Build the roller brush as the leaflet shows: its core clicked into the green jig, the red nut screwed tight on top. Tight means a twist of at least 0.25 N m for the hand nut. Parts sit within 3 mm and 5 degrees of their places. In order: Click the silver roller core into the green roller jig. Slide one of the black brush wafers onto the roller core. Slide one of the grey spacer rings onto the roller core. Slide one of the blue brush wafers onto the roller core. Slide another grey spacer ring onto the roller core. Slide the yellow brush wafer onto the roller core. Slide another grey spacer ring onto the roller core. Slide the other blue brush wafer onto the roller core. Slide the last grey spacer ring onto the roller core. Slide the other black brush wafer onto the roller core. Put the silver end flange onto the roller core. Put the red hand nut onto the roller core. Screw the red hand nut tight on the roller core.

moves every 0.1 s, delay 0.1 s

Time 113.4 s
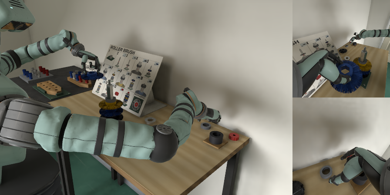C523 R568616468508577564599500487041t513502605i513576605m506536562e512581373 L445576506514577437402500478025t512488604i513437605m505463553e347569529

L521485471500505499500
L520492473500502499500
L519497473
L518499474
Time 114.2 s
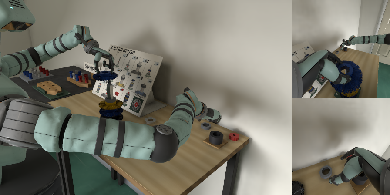C523 R568616468508577564599500487041t513502605i513576605m506536562e512581373 L463570483508577436401500487025t512488604i513437605m505463553e372566529

L501499495t502482497
L500499498
hold
hold
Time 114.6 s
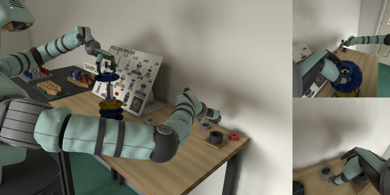C523 R568616468508577564599500487041t513502605i513576605m506536562e512581373 L465570480509577436401500486025t512488605i513437605m505463553e374566528

L499498499
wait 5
R498498500 L498499501
hold
R498497500
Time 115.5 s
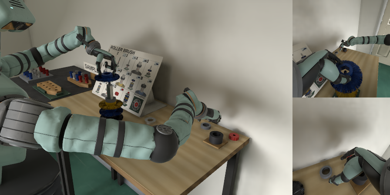C523 R568616468508577564599500487041t513502605i513576605m506536562e512581373 L465570481509577437401500486025t512488605i513437605m505463553e374566528

hold
hold
hold
L500500499
L501501498t503482497
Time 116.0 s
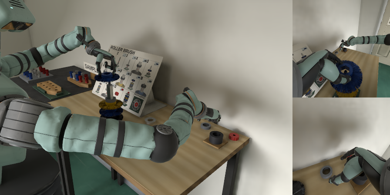C523 R568616468508577564599500487041t513502605i513576605m506536562e512581373 L465570481509577436401500486025t512488605i513437605m505463553e373566528

L501501498500499500500
L501501498
L501502498500499500500
L502503499
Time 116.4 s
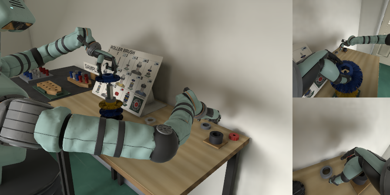C523 R568616468508577564599500487041t513502605i513576605m506536562e512581373 L466571480509577436401500485025t513488605i513437605m505463553e374567528

L501503499500499500500
L500502499
L499502499
L499503499
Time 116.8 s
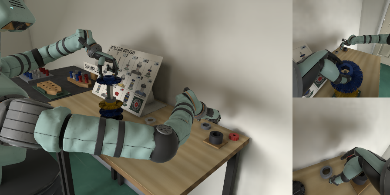C523 R568616468508577564599500487041t513502605i513576605m506536562e512581373 L467573480510577437401500484025t514488605i513437605m505463553e375568528

L499504499
L499504499
L499503500
L499503500
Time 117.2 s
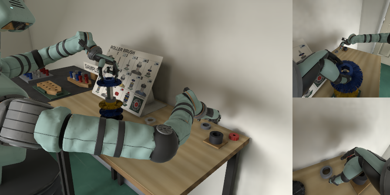C523 R568616468508577564599500487041t513502605i513576605m506536562e512581373 L467576480510577437401500484025t514488605i513437605m505463553e374569528

L499503499
L499503499
L499503500
L498502500
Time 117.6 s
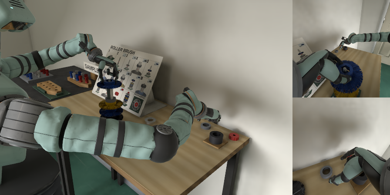C523 R568616468508577564599500487041t513502605i513576605m506536562e512581373 L467578480510577437401500484025t514488605i513437605m505463553e374570528

hold
L499499499
hold
hold
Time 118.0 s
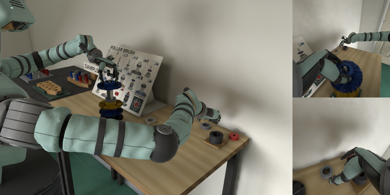C523 R568616468508577564599500487041t513502605i513576605m506536562e512581373 L467579480510577437401500484025t514488605i513437605m505463553e374571528

R499501503 L498503500t500482496
R499505506 L498510500
R500509510 L499517500
R500513514 L499522499
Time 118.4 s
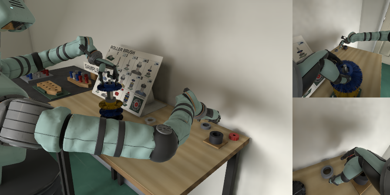C523 R568617469508577564599500487041t513502605i513576605m506536562e511582375 L467581480510577437401500484025t513487604i513437605m505463553e373572528

R500514515 L499520499
R500514514 L499514500
R500512513 L499508500
R500510510 L499503499
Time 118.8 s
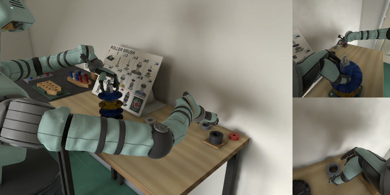C523 R569624476508577564599500487041t513502605i513576605m506536562e509585383 L467590480510577436401500484025t512487604i513437605m505463553e372578527

R500507506
R499503504
hold
hold
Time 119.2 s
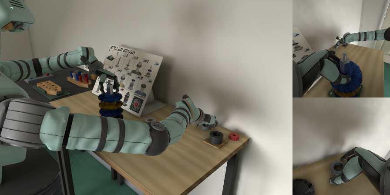C523 R569628480508577564599500487041t513502605i513576605m506536562e507587388 L467591480510577436401500484025t512487604i513437605m505463553e372579527

hold
R498499499t500503500i500495500 L499499499t501491499i500508499
R498499500 L499500499t501500500i500501500
R498498500t500503500i500495500 Lt500501500i500499500
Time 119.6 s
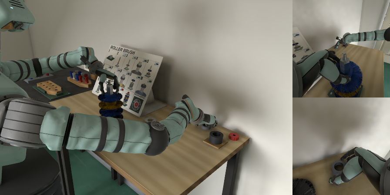C523 R569629480508577564599500487040t513503605i513574605m506536562e507587388 L467591480510577437401500484025t512487604i513437605m505463553e372579527

Rt500503500i500495500 L498499501t500501500i501499500
Rt500503500i500495500 L498497505t499502500i500498500
Rt500503500i500495500 L497494510t500503500i500498500
Rt500503500i499495500 L494490517t500507500i500492500m500501504
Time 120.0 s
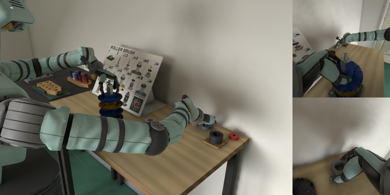C523 R569629480508577564599500487032t513507605i513568605m506536562e507587389 L467591481510577437401500484028t512489604i513434606m505463553e371579527

Rt500503500i499495500 L490489524t500507500i499490500m500500505
Rt500504500i500495500 L483488529m500500505
Rt500504500i500494500 L474486530m500500505
Ri501496499 L465487527m500500505
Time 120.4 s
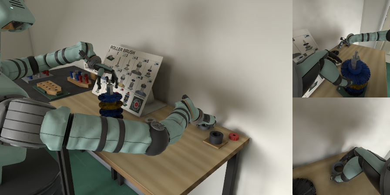C523 R569629480508577564599500487027t513509605i512562605m506536562e507587388 L462587491510577436401500484040t512496604i513425606m505463557e365576529

Rt500510499i501490498m500500498 L458488523
Rt501517498i502485496m500500497 L453488521500500500500
Ri502485496 L452489521e456492495
Rt501518497i502483496m500500497 L452489521
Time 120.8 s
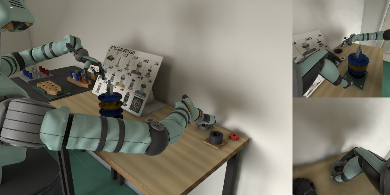C523 R569629480508577564599500487025t512511605i513561605m506536560e507587388 L445582502511577437401500483041t512498604i512424606m505463562e346571529

R499498499 L453489520
R499494499m500500497 L457490518
R498491499500499500500e501493502 L464492515
R495486499500498500500 L474494510
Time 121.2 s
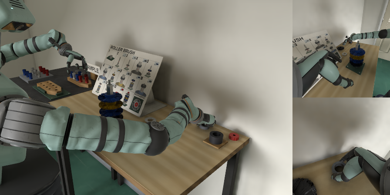C523 R569628480508577564599500487024t512512605i512561605m506536557e508587388 L425578511511577437401501483042t512498604i512424606m505463562e327564523

R491480498500497500500m500500497 L483495506
R483475498500494500500 L491497502
R474473498500491500500
R465472498500487501500
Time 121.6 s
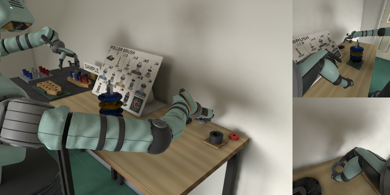C523 R564620480505577564600499493024t512512605i512561605m506536554e510583384 L417576515511576436401500484042t512498604i512424606m505463562e320560520

R459472498500485501500t502516497m500501499
R456472497500484500500
R455472498500483501500e504484483
R455471498500483501500
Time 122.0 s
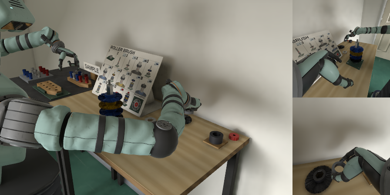C523 R547608479492577564599499513024t513512604i512560605m506537553e512579374 L417576515510576436401500484042t512498604i512424606m505463562e320560520

R456471498500483501500
R456472498500483501500
R455472498500483501500
R455471499500482501500
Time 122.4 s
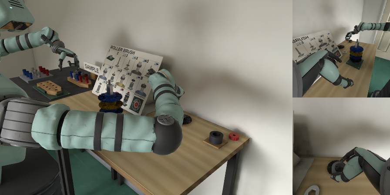C523 R527596478477577560593499537024t513512604i512560605m506537552e513572369 L417576515510577436401500484042t512498604i512424606m505463562e320560520

R455471499500483501500
R455471499500483501500
R455471499500483500500
R455472498500483500500
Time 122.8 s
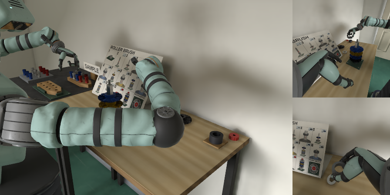C523 R507584478462577552581500559024t513512604i512560605m506537552e514566368 L417576515510577436401500484042t512498604i512424606m505463562e320560520

R456474498500484501500
R457478499500487501500
R459483499500490501500
R462490499500493501500
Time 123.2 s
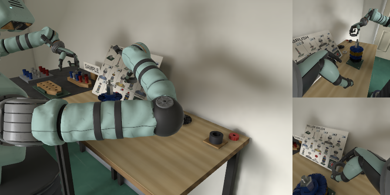C523 R487574477452577542566500575024t513512604i512560605m506537552e514561372 L417576515510577436401500484042t512498604i512424606m505463562e320560520

R466495499500496500500
R470498498
R475500498t500517497m500501500
R483500498
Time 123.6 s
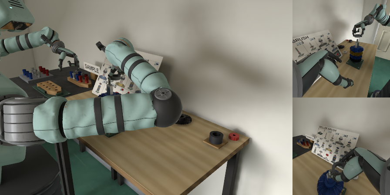C523 R472572477449577539560500580024t513512604i512560605m506537552e513558377 L417576515510577436401500484042t512498604i512424606m505463562e320560520

R489499498
R495499499
R498499499
hold
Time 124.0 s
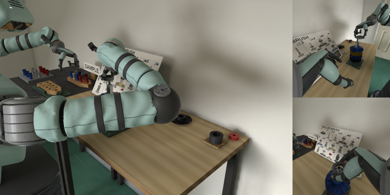C523 R467572477449577539560500580024t512512604i512560605m506538552e513558379 L417576515510577436401500484042t512498604i512424606m505463562e320560520

hold
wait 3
R501499498
hold
hold
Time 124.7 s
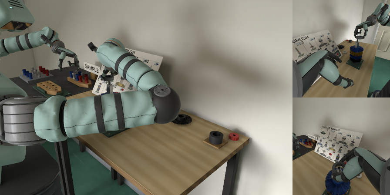C523 R467572477449577539560500580024t512512604i512560605m506538552e513558379 L417576515510577436401500484042t512498604i512424606m505463562e320560520

R500498498
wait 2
R500500500
R500501501
R500501502
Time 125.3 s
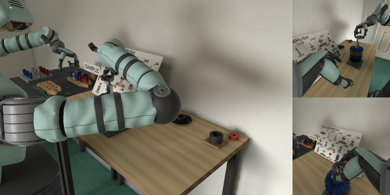C523 R467573477449577539560500580024t512512604i512560605m506538552e513558379 L417576515510577436401500484042t512498604i512424606m505463562e320560520

R500502503
R499502502
R499502502
R500502502
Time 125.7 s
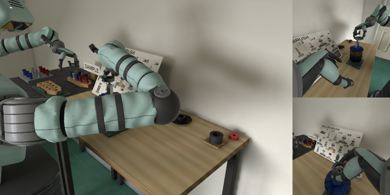C523 R467574478449577539560500580024t512512604i512560605m506538552e513559380 L417576515510577436401500484042t512498604i512424606m505463562e320560520

R500502501
R500503500
R500504499
R500504498
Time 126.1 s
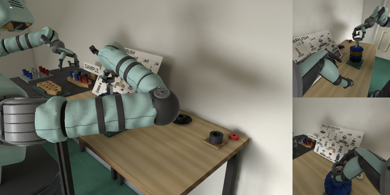C523 R467576479449577539560500580024t512512604i512560605m506538552e513560381 L417576515510577436401500484042t512498604i512424606m505463562e320560520

R500504498
R500503499
R499503499
R499504498
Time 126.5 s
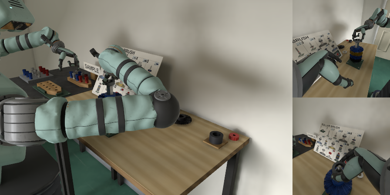C523 R467578479449577539560500580024t512512604i512560605m506538552e513562381 L417576515510577436401500484042t512498604i512424606m505463562e320560520

R500504498
R500503499
R499502499
hold
